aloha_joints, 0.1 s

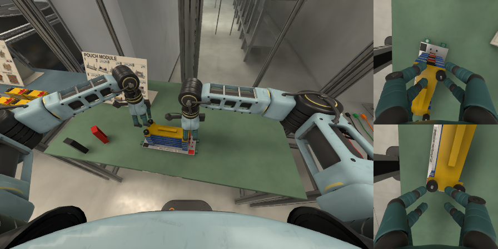R joints 81 21 -88 102 -99 91 -100, 411 -12 158, 0 0 -100, 100 2 0, 32, tips 19 -25 131, 19 24 131, -19 25 131, -19 -25 131. L joints 76 48 -79 101 -99 92 57, 478 196 159, -1 -1 -100, 100 8 -1, 32, tips 19 24 131, 19 -24 131, -19 -24 131, -19 24 131. Torso joints 783. Base. Head 0 54. Camera 127 1 622, 58 0 -82, 0 -100 0
[1.318, 0.837, -1.381, 1.771, -1.727, 1.601, 0.997, 0.29, 0.019, 0.024, 0.131, 0.019, -0.024, 0.131, -0.019, -0.024, 0.131, -0.019, 0.024, 0.131, 1.410, 0.366, -1.531, 1.781, -1.719, 1.588, -1.751, 0.29, 0.019, -0.025, 0.131, 0.019, 0.024, 0.131, -0.019, 0.025, 0.131, -0.019, -0.025, 0.131, 0.783, 0.000, 0.000, 0.000, 0.002, 0.950]

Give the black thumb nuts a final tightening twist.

[1.280, 0.830, -1.387, 1.746, -1.766, 1.562, 1.215, 0.24, 0.019, 0.020, 0.131, 0.019, -0.020, 0.131, -0.019, -0.019, 0.131, -0.019, 0.019, 0.131, 1.396, 0.362, -1.569, 1.776, -1.743, 1.551, -2.043, 0.23, 0.019, -0.019, 0.131, 0.019, 0.020, 0.132, -0.019, 0.020, 0.131, -0.019, -0.020, 0.131, 0.783, 0.000, 0.000, 0.000, 0.002, 0.950]
